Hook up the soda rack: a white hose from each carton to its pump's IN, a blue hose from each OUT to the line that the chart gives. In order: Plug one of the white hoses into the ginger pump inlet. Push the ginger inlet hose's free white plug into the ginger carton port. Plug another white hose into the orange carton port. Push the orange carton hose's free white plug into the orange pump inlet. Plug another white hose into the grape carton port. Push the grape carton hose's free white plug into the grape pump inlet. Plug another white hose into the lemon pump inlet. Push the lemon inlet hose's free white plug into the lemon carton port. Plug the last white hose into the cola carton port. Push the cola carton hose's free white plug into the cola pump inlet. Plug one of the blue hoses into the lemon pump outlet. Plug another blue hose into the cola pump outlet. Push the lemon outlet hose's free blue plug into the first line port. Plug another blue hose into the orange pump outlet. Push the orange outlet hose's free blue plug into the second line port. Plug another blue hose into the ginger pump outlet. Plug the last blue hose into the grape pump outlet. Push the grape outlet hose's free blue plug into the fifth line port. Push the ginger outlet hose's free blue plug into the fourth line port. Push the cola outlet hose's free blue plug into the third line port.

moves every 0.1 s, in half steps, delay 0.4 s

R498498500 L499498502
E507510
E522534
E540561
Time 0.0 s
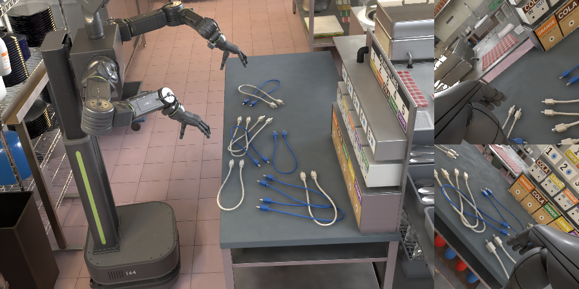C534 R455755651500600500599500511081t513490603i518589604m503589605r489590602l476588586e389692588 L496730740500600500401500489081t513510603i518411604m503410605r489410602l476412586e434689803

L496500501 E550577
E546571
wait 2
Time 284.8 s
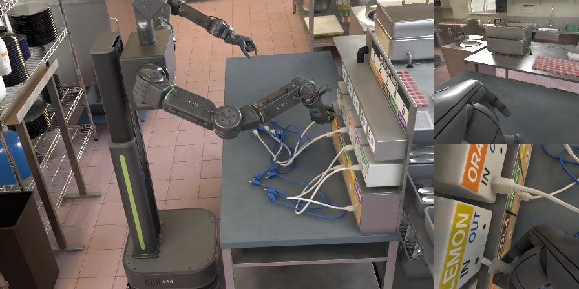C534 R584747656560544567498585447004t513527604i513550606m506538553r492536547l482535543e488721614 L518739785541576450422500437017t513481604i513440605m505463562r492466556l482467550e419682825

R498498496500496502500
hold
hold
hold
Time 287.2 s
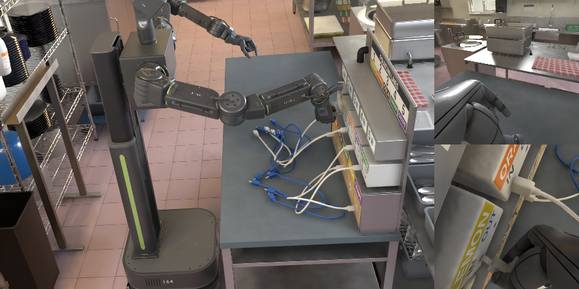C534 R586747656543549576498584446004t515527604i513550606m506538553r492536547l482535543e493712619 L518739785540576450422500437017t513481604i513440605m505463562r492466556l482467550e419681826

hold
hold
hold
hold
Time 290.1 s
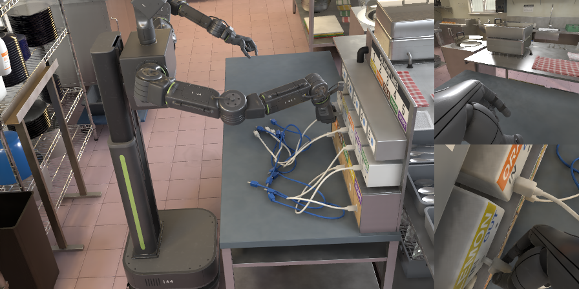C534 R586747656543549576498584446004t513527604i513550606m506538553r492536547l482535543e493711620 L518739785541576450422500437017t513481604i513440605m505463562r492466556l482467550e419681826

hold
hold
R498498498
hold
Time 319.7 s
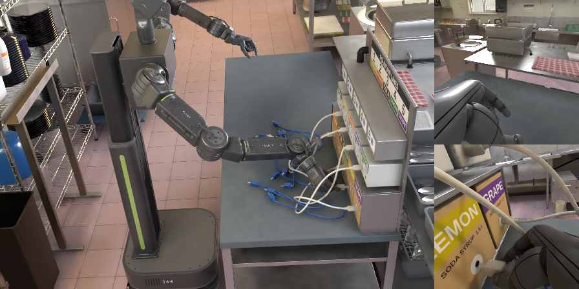C534 R579783594576565504497510401005t514526605i514550606m506537553r491537547l482536543e474735603 L518739785541576450422500437017t513481604i513440605m505463562r492466556l482467550e419681826

R504498500
R506498499t501519494i503480492
Rt501522492i503477490
R498500500t502526490i505474488
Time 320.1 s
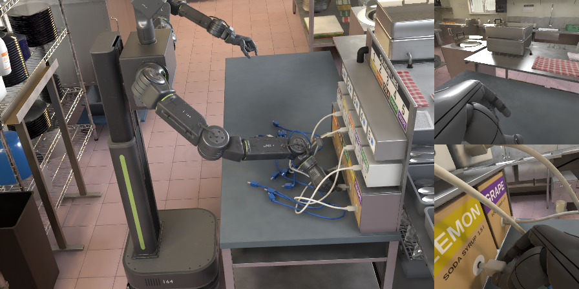C534 R580783594576565504497511401005t514526605i514550606m506537553r491537547l482536543e475735604 L518739785540576450422500437017t513481604i513440605m505463562r492466556l482467550e419681826

hold
hold
hold
hold
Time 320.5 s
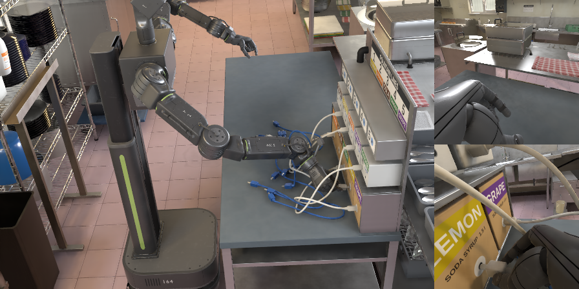C534 R580783594576565504497510401005t513526605i513550606m506537553r491537547l482536543e476734604 L518739785541576450422500437017t513481604i513440605m505463562r492466556l482467550e419681826

hold
Rt503528487i506471485
Rt503526489i505473487
Rt503530486i506470484
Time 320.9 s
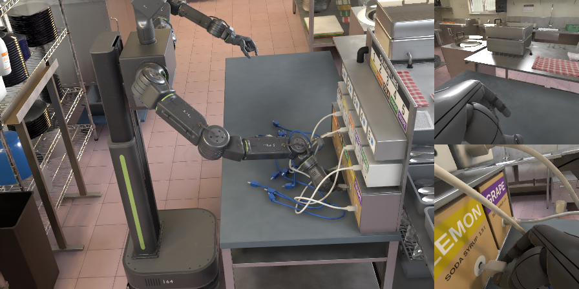C534 R580783594576565504497510401004t513527605i513550606m506537553r491537547l482536543e475735604 L518739785540576450422500437017t513481604i513440605m505463562r492466556l482467550e419681826

R496498500t503531486i506469483
R494496499t503529487i506470485
R494494499t502521492i504478490
Rt501516495i503483494
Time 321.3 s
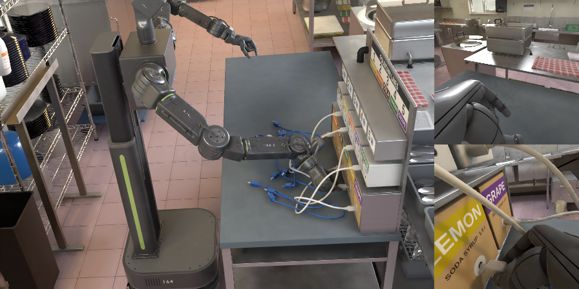C534 R580783594576565504497510401004t513527605i513550606m506537553r491537547l482536543e475735604 L518739785541576450422500437017t513481604i513440605m505463562r492466556l482467550e419681826

hold
hold
hold
hold
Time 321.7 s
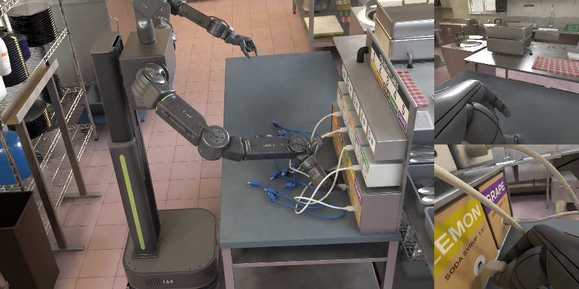C534 R579783594576565504497510401004t513527605i513550606m506537553r491537547l482536543e475735603 L518739785540576450422500437017t513481604i513440605m505463562r492466556l482467550e419681826

hold
hold
hold
hold
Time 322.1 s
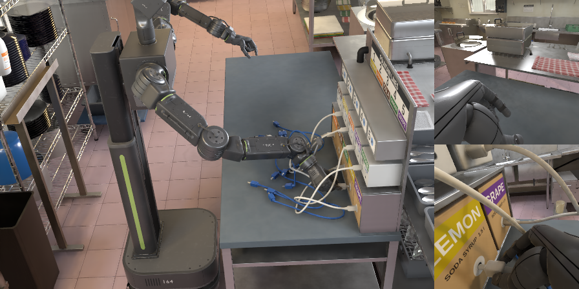C534 R579782594576565504497510401005t513526605i515550606m506537553r491537547l482536543e475735603 L518739785541576450422500437017t513481604i513440605m505463562r492466556l482467550e419681826

R500498500
R502498500
R504498498
R504498498
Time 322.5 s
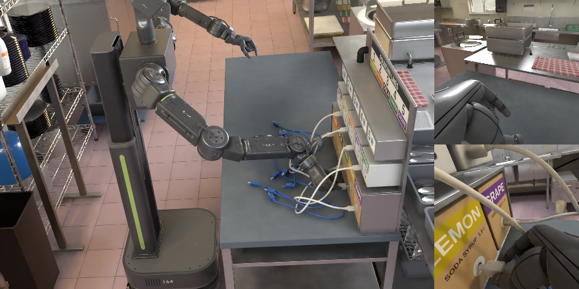C534 R579782594576565504497510401005t513526605i515550606m506537553r491537547l482536543e475735603 L518739785540576450422500437017t513481604i513440605m505463562r492466556l482467550e419681826

R504498498t501519494i501481493
R504498500t501522492i502478490
R504498500t502525491i504475489
Rt501518494i503483493
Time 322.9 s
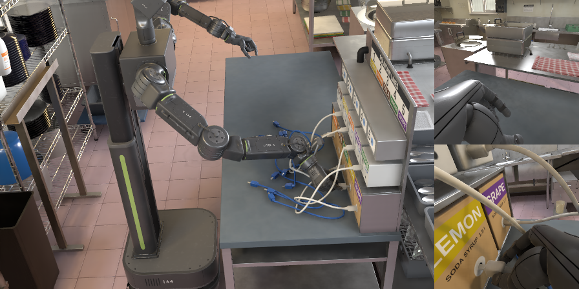C534 R580782594576565504497510401005t513526605i515550606m506537553r491537547l482536543e475734604 L518739785541576450422500437017t513481604i513440605m505463562r492466556l482467550e419681826

hold
Rt502521493i504480492
Rt502524491i504477490
Rt502526489i505474488
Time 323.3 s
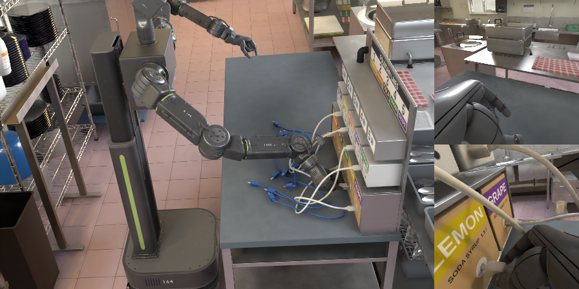C534 R581782594576565504497510401005t513526605i513549606m506537553r491537547l482536543e476734604 L518739785541576450422500437017t513481604i513440605m505463562r492466556l482467550e419681826

Rt503529488i506472486
Rt503532485i506469483
Ri507468483
Rt504532485
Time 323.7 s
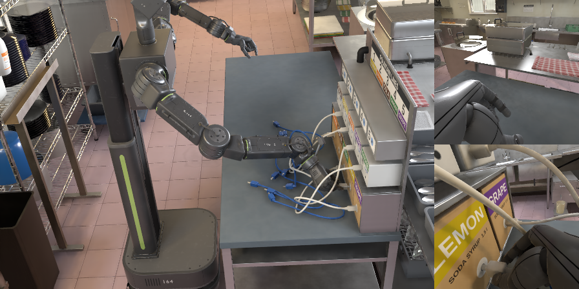C534 R581782594576565504497510401005t513526605i513550606m506537553r491537547l482536543e476734605 L518739785541576450422500437017t513481604i513440605m505463562r492466556l482467550e419681826

hold
R502500502
R504500502
R506498503
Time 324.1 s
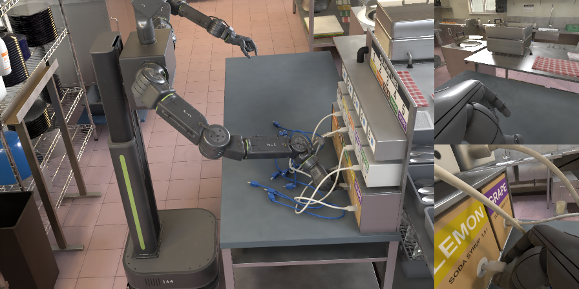C534 R581782594576565504497510401004t513527605i513550606m506537553r491537547l482536543e476734605 L518739785541576450422500437017t513481604i513440605m505463562r492466556l482467550e419681826

R508498503
R510496503
R513498505
R511498505
hold
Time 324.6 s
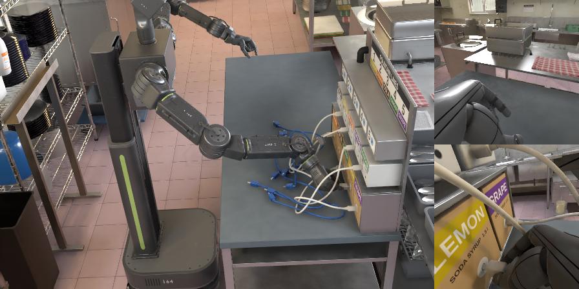C534 R581782594576565504497510401004t513527605i513550606m506537553r491537547l482536543e476734605 L518739785541576450422500437017t513481604i513440605m505463562r492466556l482467550e419681826

hold
hold
R509498505
R511498507
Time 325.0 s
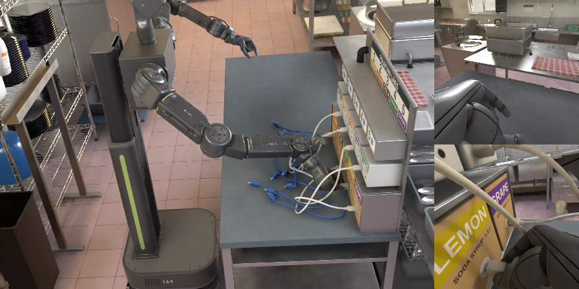C534 R582782594576565504496510401004t512527605i513550606m506537553r491537547l482536543e477734606 L518739785541576450422500437017t513481604i513440605m505463562r492466556l482467550e419681826

R513500507
R515500508
hold
hold
hold
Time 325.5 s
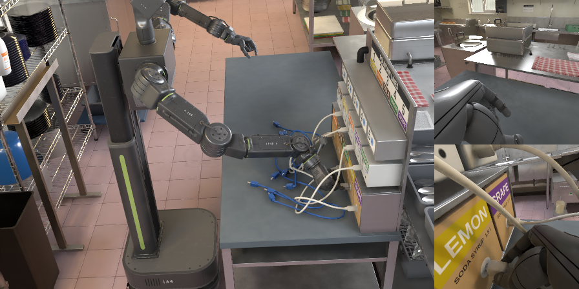C534 R582782594576565504496510401004t512527605i513550607m506537553r491537547l482536543e478734607 L518738785541576450422500437017t513481604i513440605m505463562r492466556l482467550e419681826

hold
R515498506
R517500508
R517500508
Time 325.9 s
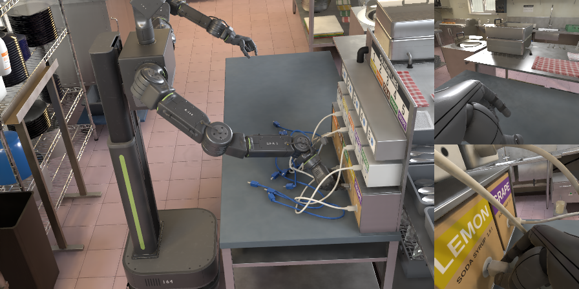C534 R583782594576565504496510401004t511528604i513551607m506537553r491537547l482536543e479734608 L518738785541576450422500437017t513481604i513440605m505463562r492466556l482467550e419681826

R515500508
hold
hold
hold
R505498505
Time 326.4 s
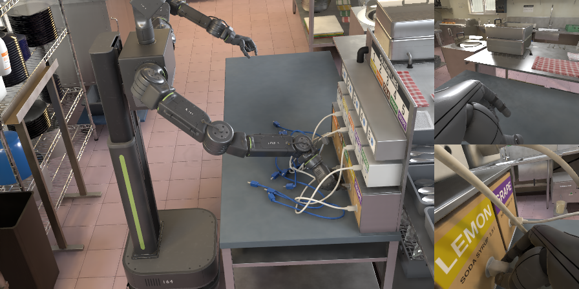C534 R584782594576565504496510401003t510528604i513551607m506537553r491537547l482536543e480734610 L518738785541576450422500437017t513481604i513440605m505463562r492466556l482467550e419681826

R500498504
R496498502
R492498503
hold
R494498503
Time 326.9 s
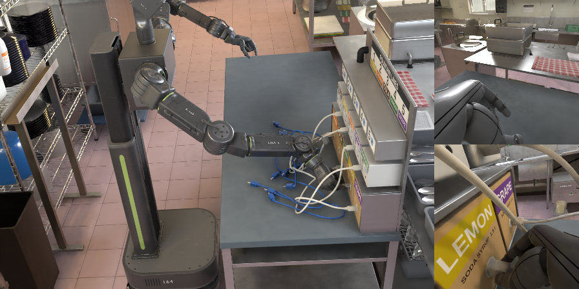C534 R584782594576565504496510401003t510528604i513551607m506537553r491537547l482536543e480734610 L518738785541576450422500437017t513481604i513440605m505463562r492466556l482467550e419681826

hold
hold
R496496500500500500500
hold
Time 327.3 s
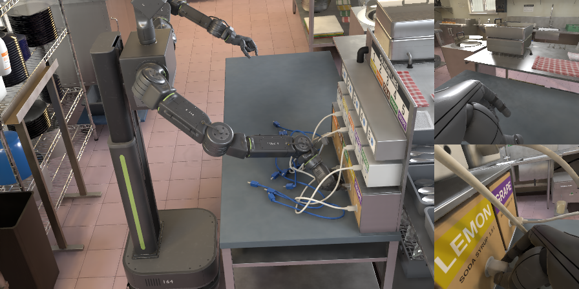C534 R584782594576565504497510401004t512528604i513551607m506537553r491537547l482536543e479734608 L518739785540576450422500437017t513481604i513440605m505463562r492466556l482467550e419681826

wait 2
R496498500i507466482
R496500502t503525489i505472486m500500501r500499501l500499501
Rt502510496i502489495m500500503r500498504
R494502503t501496499i500504498m499499508r500499505l501497505
Rt500493500i499507499m499499505r500499507l500499504
Rt500492500i499507499m500500502l500499503
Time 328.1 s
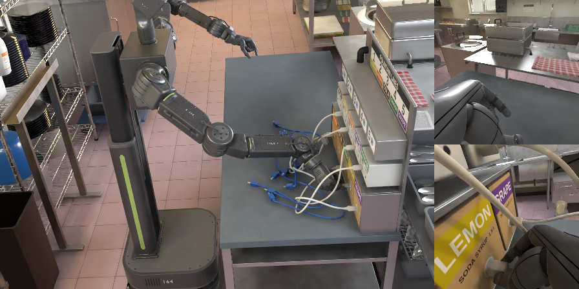C534 R584782594576565504496510401004t512528605i513551607m506537553r491537547l482536543e478734608 L518739785540576450422500437017t513481604i513440605m505463562r492466556l482467550e419681826

Rt500495501m500500502r500499503
Rt500499500i499503499m500500503l500500501
Rl501500501
Rl501500501
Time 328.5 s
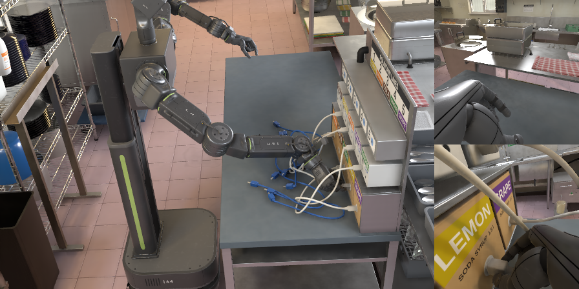C534 R583783595576565504496510401008t513525604i513555605m505536559r491535552l482533547e478734608 L518739785540576450422500437017t513481604i513440605m505463562r492466556l482467550e419681826

R498496500m500500501l500500501
R488488499i500499501l500500501
R477476497502500500500i500498501l500500501
R464466502508498499500
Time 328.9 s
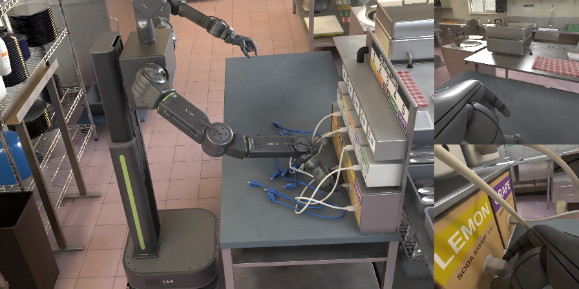C534 R583783595576565504497510401015t513521604i512560604m505536562r491534555l482533548e478734608 L518739785540576450422500437017t513481604i513440605m505463562r492466556l482467550e419681826

R457462513518498500500
R457466525527498503500
R460472535535496504500
R460480541539496506500
